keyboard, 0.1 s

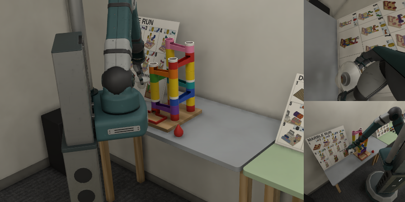R -94 695 1877, 17 98 1, -12 1 99, 73, tips 15 4 124, 21 91 125, 4 92 125. Base. Camera 855, -2 40 92, 100 6 0

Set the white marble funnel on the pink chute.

> d5 r22 x15
